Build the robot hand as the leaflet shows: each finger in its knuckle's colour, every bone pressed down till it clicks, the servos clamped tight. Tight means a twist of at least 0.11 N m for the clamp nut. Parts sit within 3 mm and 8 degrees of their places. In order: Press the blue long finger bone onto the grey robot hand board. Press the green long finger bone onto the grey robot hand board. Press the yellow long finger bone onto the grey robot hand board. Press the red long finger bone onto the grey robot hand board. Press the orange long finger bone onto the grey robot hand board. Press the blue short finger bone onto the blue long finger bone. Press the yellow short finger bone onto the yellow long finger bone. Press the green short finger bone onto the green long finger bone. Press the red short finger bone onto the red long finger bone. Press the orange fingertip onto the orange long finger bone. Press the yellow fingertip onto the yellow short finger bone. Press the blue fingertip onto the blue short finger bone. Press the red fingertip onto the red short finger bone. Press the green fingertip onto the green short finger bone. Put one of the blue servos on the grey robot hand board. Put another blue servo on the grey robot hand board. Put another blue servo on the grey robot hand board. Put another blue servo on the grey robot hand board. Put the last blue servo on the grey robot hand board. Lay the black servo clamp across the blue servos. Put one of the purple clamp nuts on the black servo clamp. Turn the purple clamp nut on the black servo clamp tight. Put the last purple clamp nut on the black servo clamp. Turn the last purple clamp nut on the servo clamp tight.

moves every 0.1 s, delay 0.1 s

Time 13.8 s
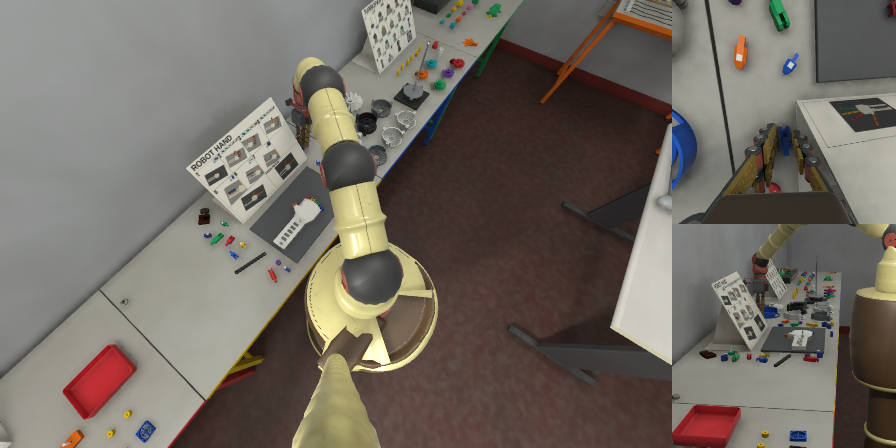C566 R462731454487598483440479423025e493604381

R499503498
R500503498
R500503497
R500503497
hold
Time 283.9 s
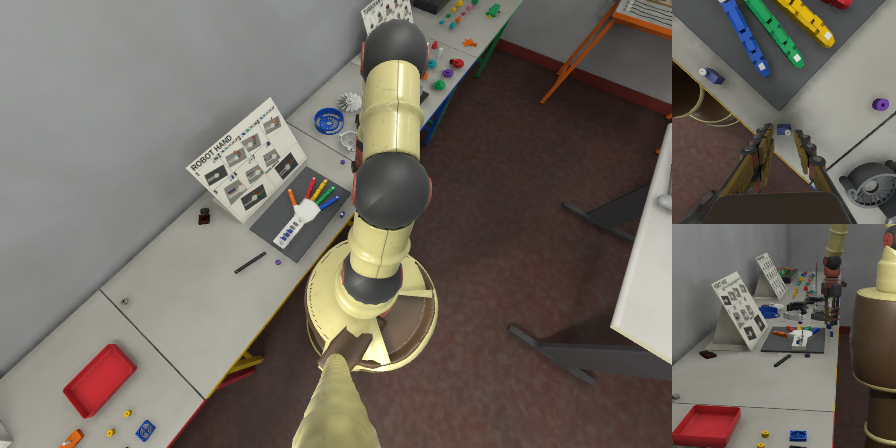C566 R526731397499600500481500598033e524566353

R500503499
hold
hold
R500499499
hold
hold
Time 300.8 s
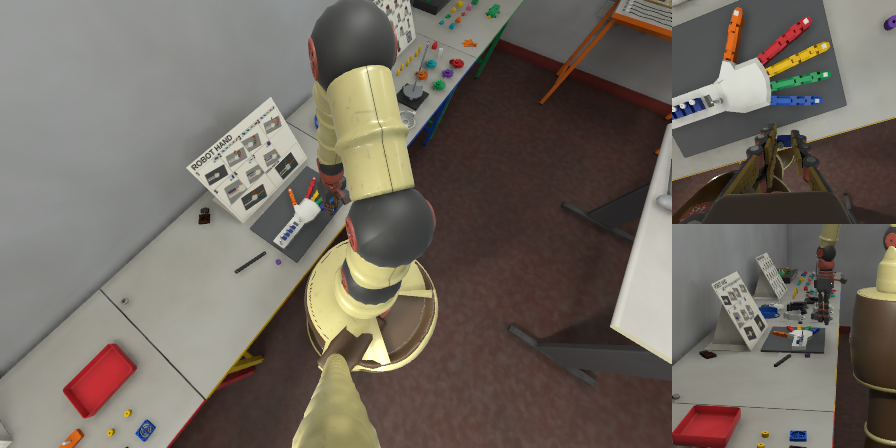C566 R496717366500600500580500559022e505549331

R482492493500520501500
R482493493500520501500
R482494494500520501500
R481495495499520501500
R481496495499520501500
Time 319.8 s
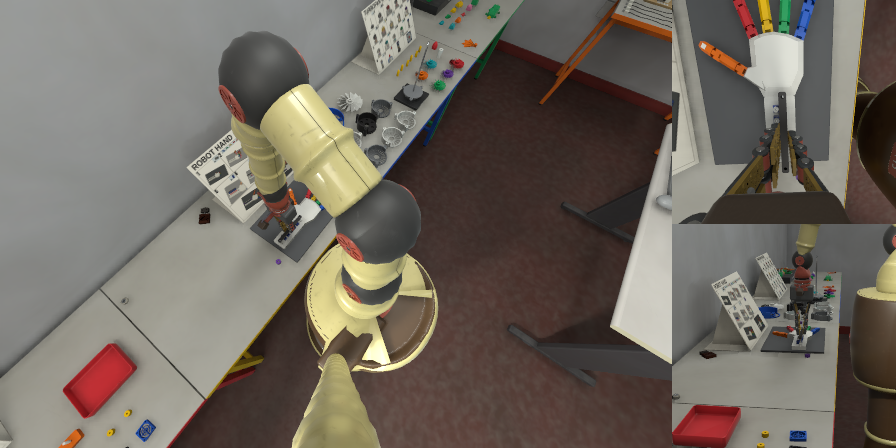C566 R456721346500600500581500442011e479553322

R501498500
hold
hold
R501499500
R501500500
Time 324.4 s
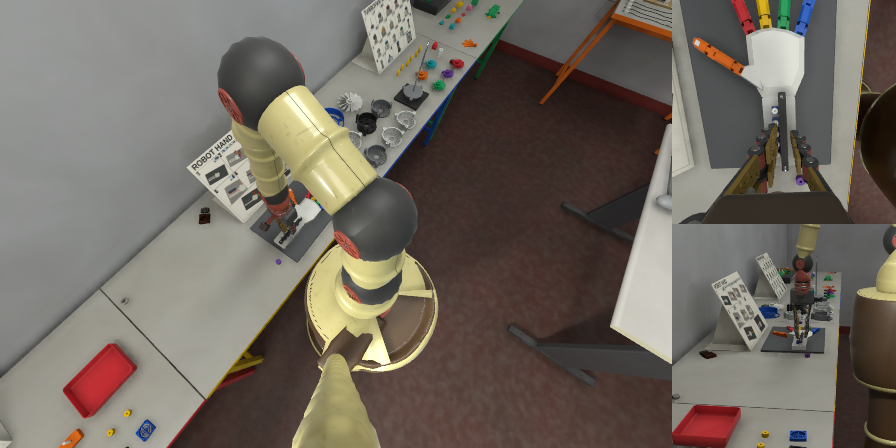C566 R456724346500600500582500442021e478555324

R499477494500487500500
R497485489500483500500
R495493486500481500500
R494497486500481500510
R495499486499481500500
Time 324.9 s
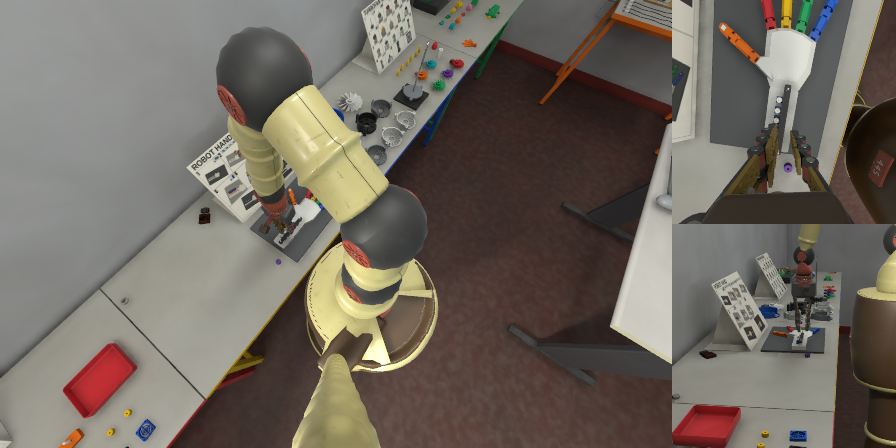C566 R455717342500600501593500462021e480549317

R496499486499481500500
R496499486500481500500
R496498486500481500500
R495498485500481500500
R495498486499481501500
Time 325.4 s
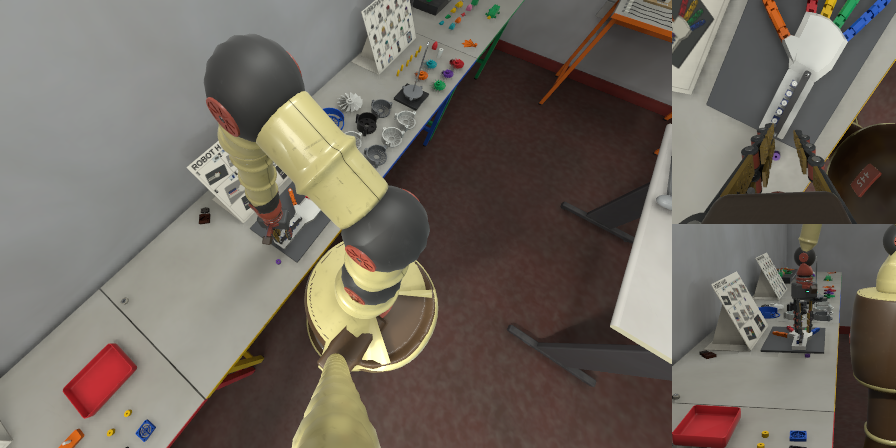C566 R452717335500600501600500495030e478549313

R495499486499481501500
R496499486499481500500
R496499486500481500500
R496499486500481500500
R496501486500481500500
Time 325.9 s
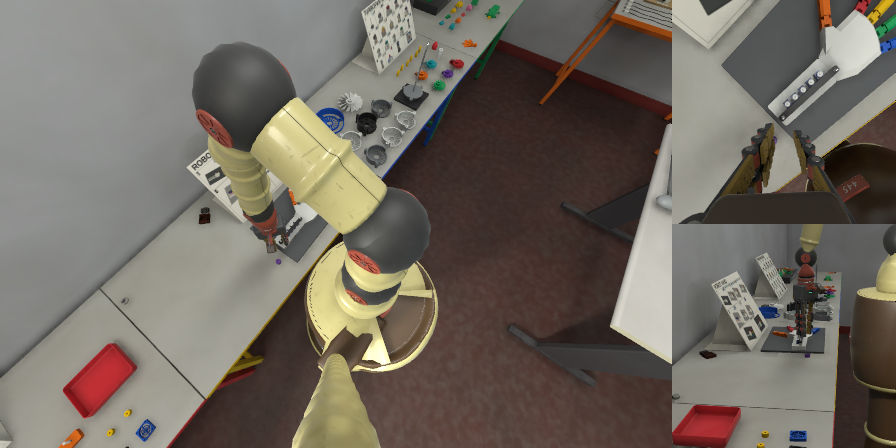C566 R449717328500600500596500528031e476549309

R497503487499481500500
R497504488499481501500
R497504488500481501500
R498506488500481501500
R499509488500481500500
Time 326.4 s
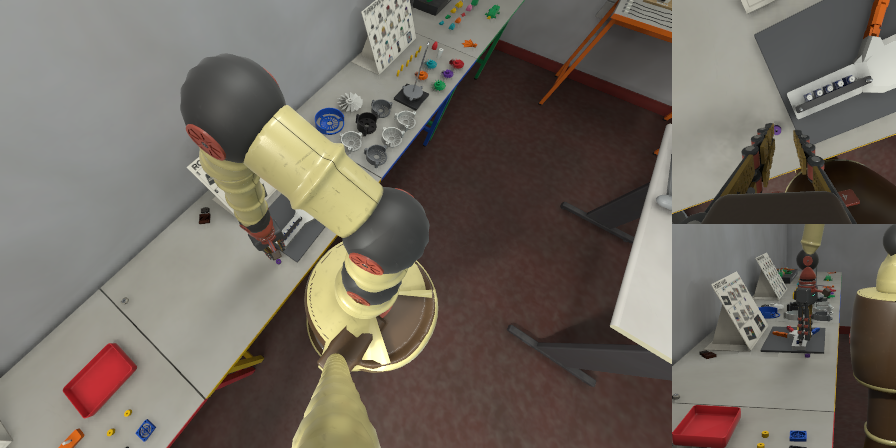C566 R446719322500600500582500558031e473550306

R499513490500482500500
R498516492500483500500
R500518496499487500500
R501516499499492501500
R502509500500496501500
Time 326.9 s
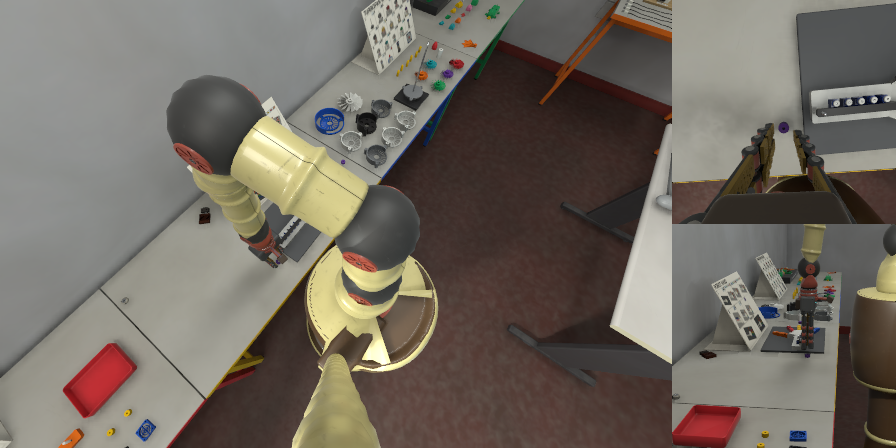C566 R445726317501600500561500579031e467555307

R501502500
hold
hold
hold
hold
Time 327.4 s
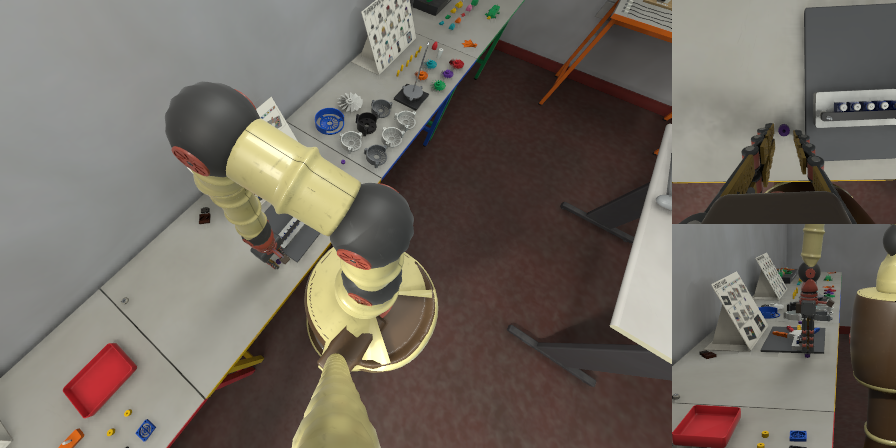C566 R445729317500600500558500582031e465558308

R501501500
R501502500
R501503500
R500503501
R501504501
R501504500
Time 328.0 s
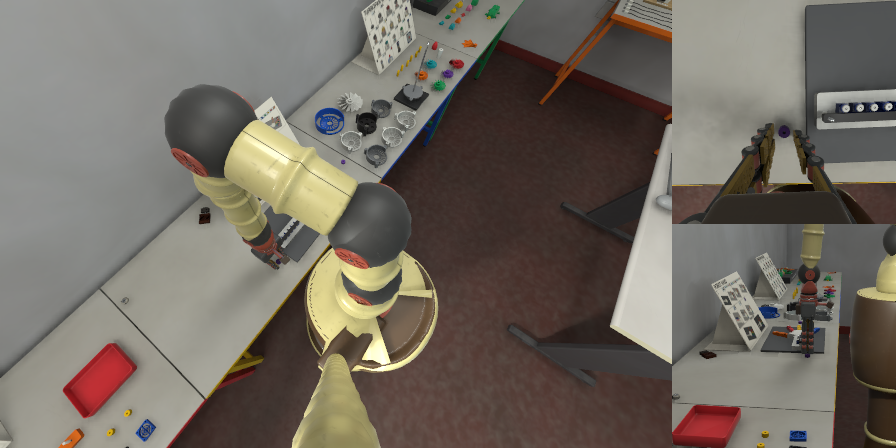C566 R445731317500600500558500581031e464559308

R501504499
R501504499
R501504500
R501503500
hold
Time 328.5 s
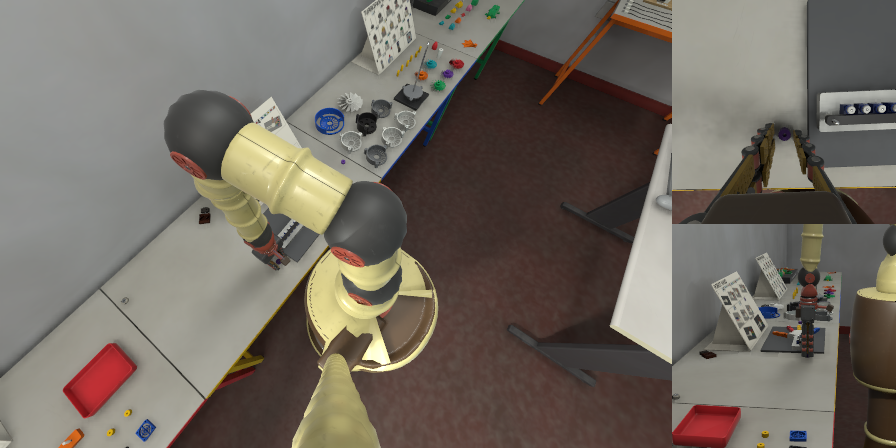C566 R445733317500600500558500581031e462562309

hold
hold
R501498500500500500470
hold
hold
hold
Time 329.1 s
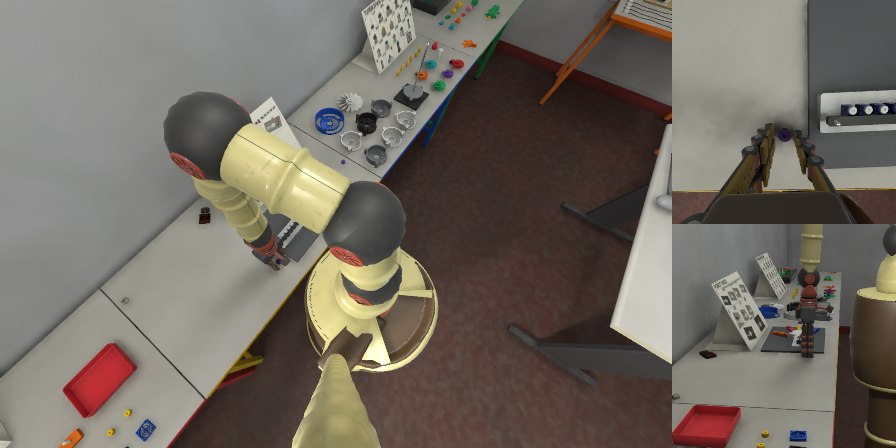C566 R445734317500600500558500581031e461562309

hold
hold
hold
hold
hold
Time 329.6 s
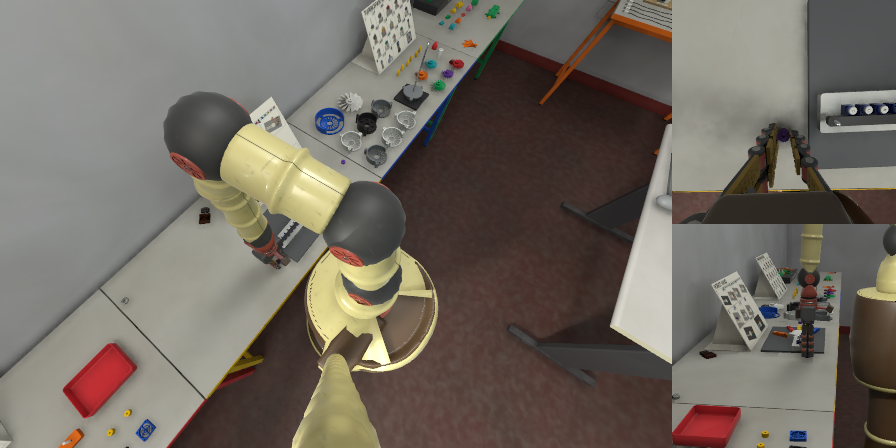C566 R445734317500600500558500581019e461562309

hold
R502491501500493500500
R502483501500485500500e512489495
R501478501500480501500
R501480501500480500500
R501482503500480500500
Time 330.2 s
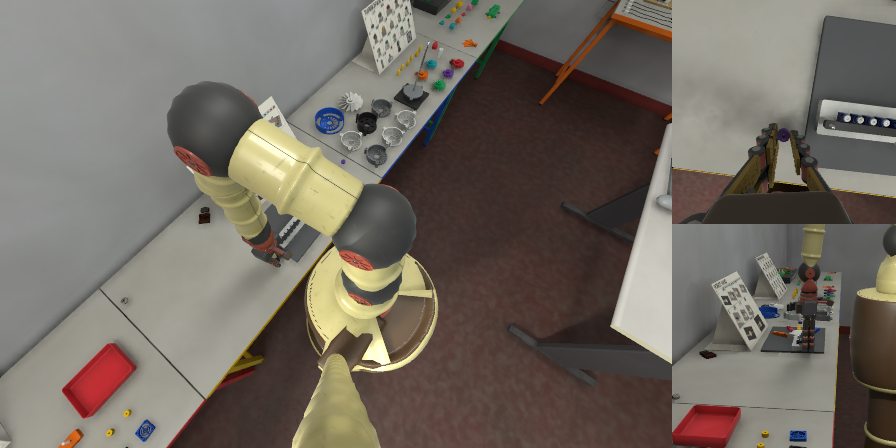C566 R445727317499600500540500592019e466557307

R501485505500480500500
R502487506500481500500
R503489507500481500500
R503490507500480500500
R502490508500480500500
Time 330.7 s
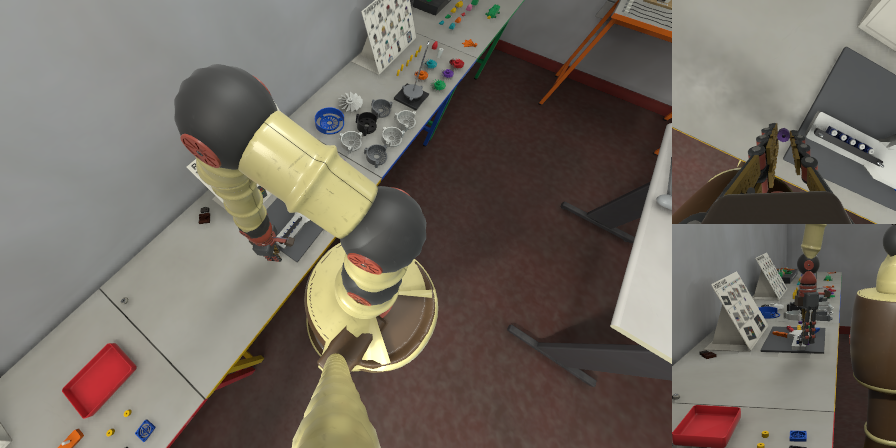C566 R445721320499600500507500600019e471552306

R502489509500481500500
R502490510500481500500
R503491510500480500500
R503492510500480500500
R503493510501480500500
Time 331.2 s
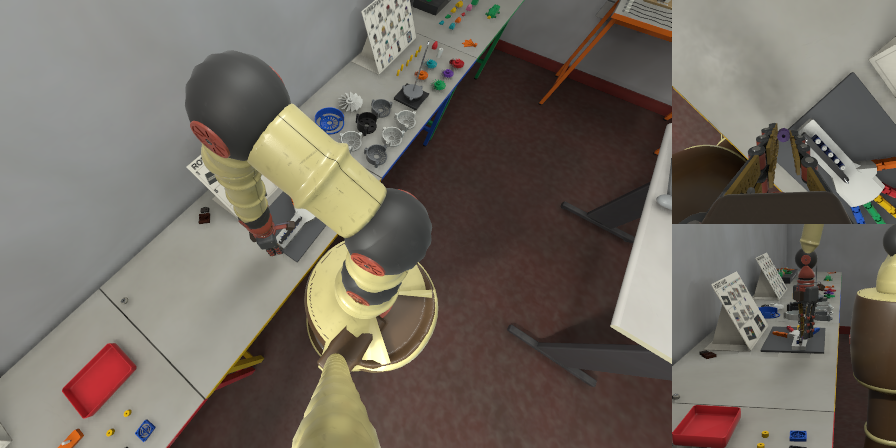C566 R446717324499600499473500596019e475549307

R503495510501481500500
R503496511500481500500
R503498512500480500500
R503498513500480500500
R503499512501480500500
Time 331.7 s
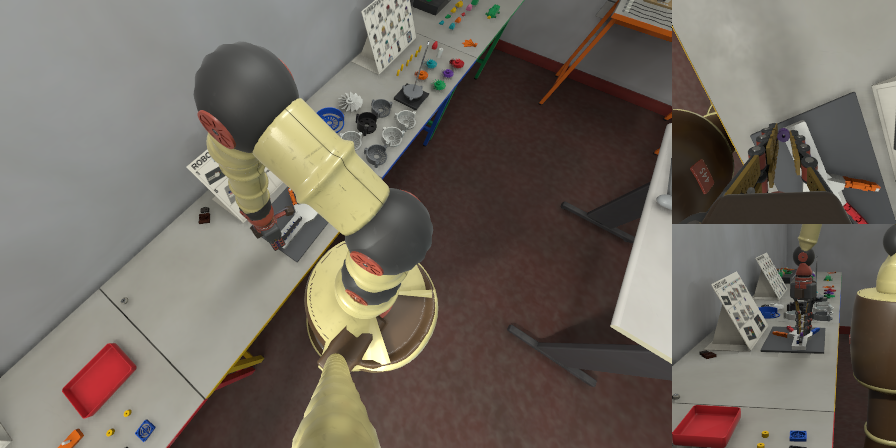C566 R447715329500600499441500581019e477548309

R502500512501481500500
R502504511501482500500
R502508507500486500500
R502510503500490500500
R502507501
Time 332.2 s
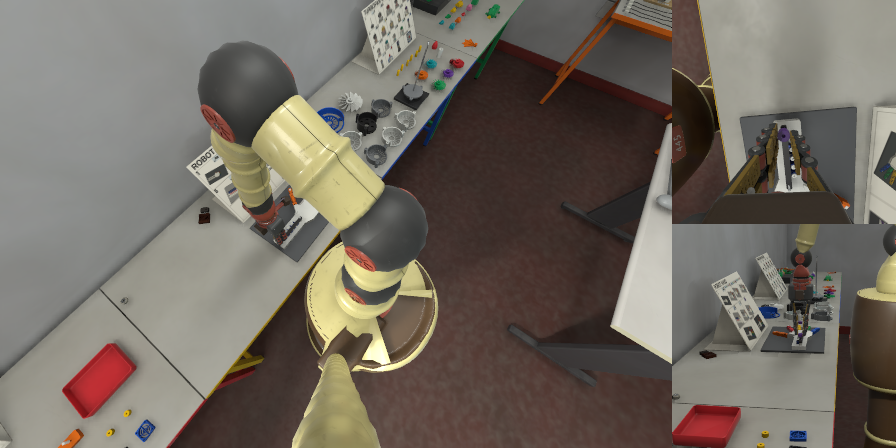C566 R447718334500600499420500561019e476550313

hold
hold
hold
hold
hold
hold
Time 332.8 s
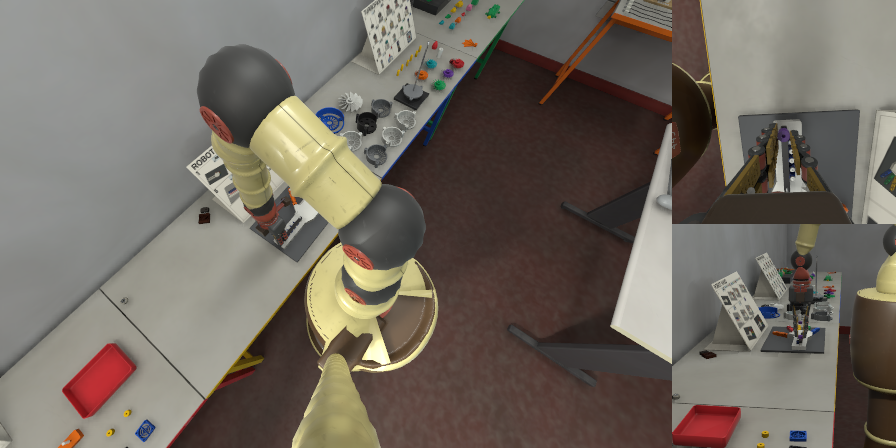C566 R448719334500600500419500558019e475552314

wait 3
R501498499
hold
R501499499
R501500500
R501500500
R501500500
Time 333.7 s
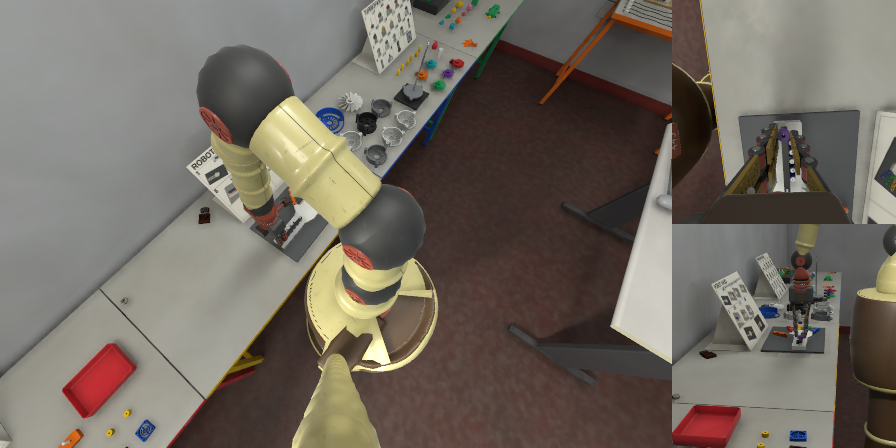C566 R447719334500600500419500559019e475552314

R501501499
hold
R501500500
hold
R501500500
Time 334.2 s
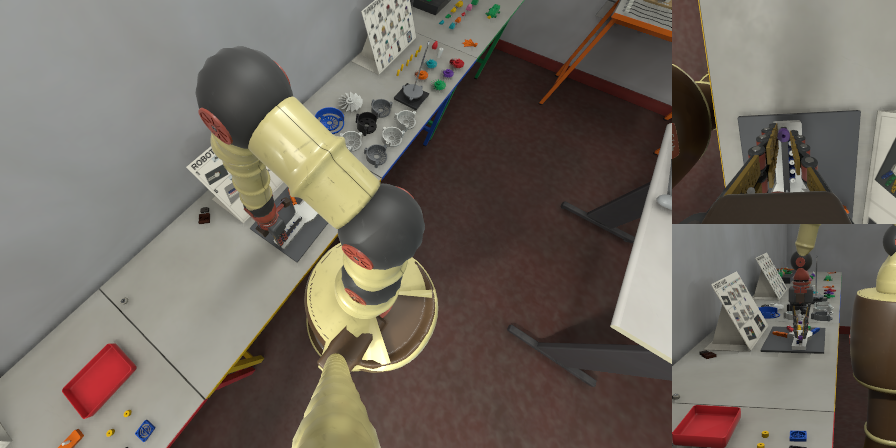C566 R447720334500600500419500559019e475552314

R501500500
R501501500
hold
R502501499
R501499500
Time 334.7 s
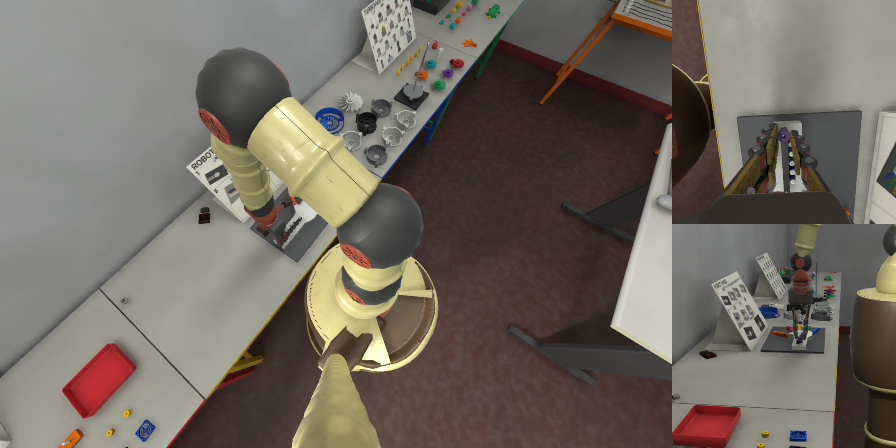C566 R447721334500600500419500559019e474553314

hold
hold
hold
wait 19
R502499500500501501500
R502499500500507501500
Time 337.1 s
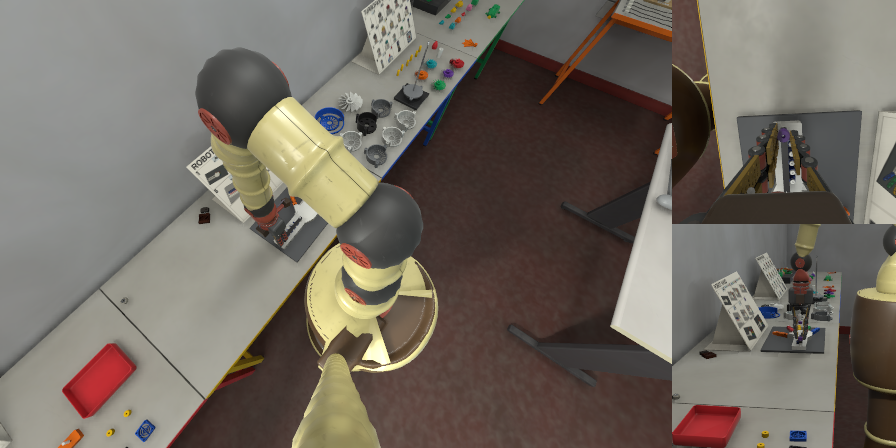C566 R447721334500600500419500559019e474553315

R502499500500513500500
R501499499500516500500
R501499499500516500500
R501499500500516500500
R501499500500517500500
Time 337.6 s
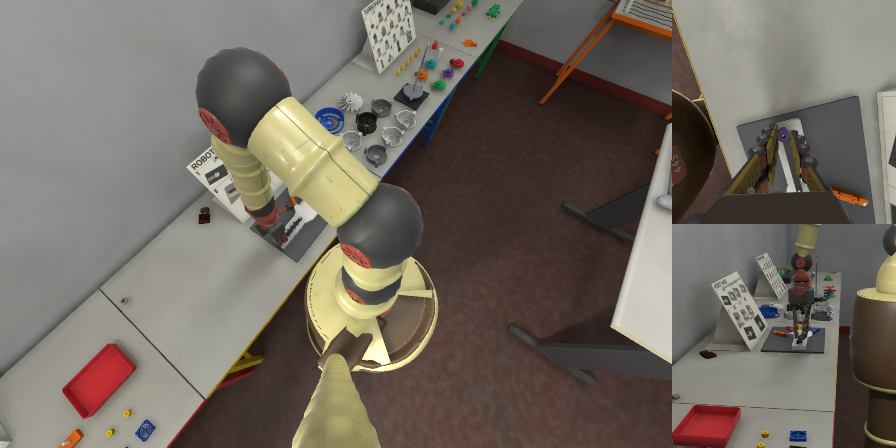C566 R447721334499600500434500575019e474553314

R501499500500517500500
R501499500499517500500
R501499500499517500500
R501499500500517500500
R501499500500516500500
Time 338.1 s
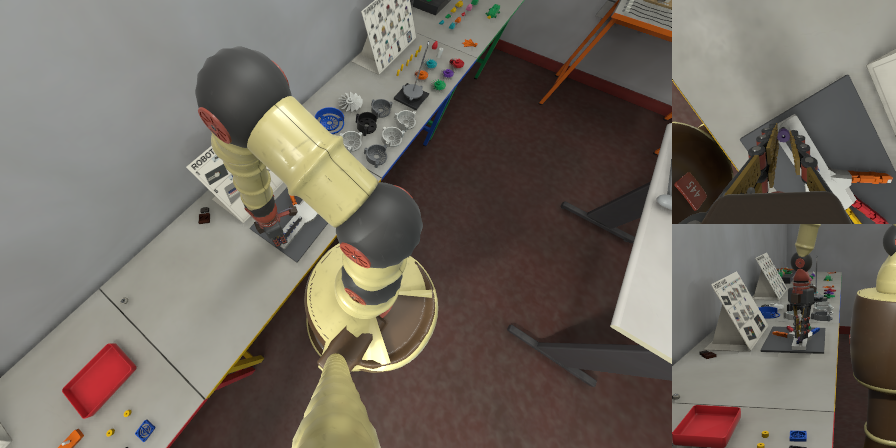C566 R447721334500600500459500591019e474553315

R500499500500516500500
R500499500500516500500
R501499500500517500500
R501499500500517501500
R501499500500517501500
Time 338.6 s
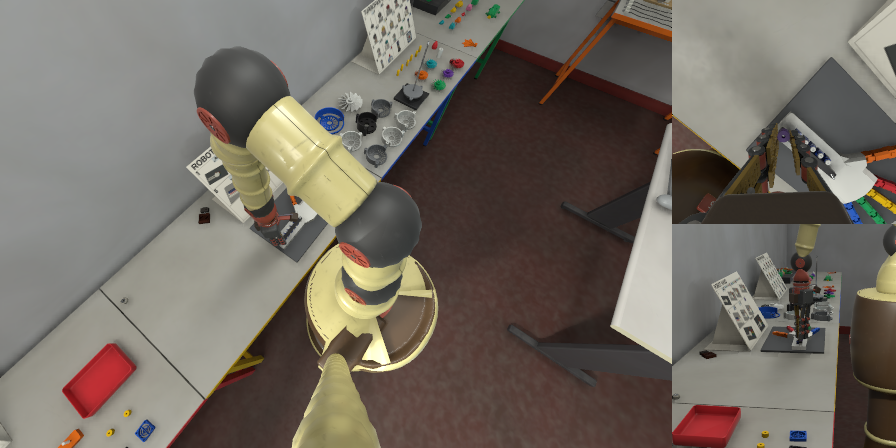C566 R447721334500600500487500599019e474553315

R500499500500516500500
R500499500500515500500
R500499500500509500500
hold
hold
